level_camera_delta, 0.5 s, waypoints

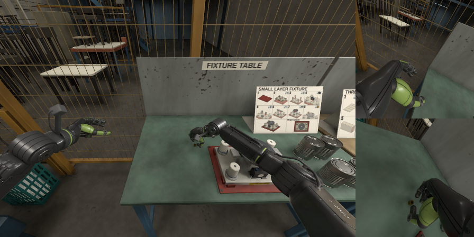R 105 564 513, 1 100 0, -58 0 81, 12, tips 17 28 106, 17 66 108, 6 43 74, -10 40 66, -21 39 60. L -304 351 406, 61 57 55, 67 -1 -74, 63, tips 15 -8 124, 24 -86 126, 6 -86 125, -10 -40 66, -21 -39 59. Base. Camera 583, 0 60 80, 100 0 0

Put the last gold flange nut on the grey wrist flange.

R499523499500498500500t500500500i499500500m500500500r500500500l500500500 L500500500500500500501t500500500i500500500m500501500r500500500l500500500 B500500500
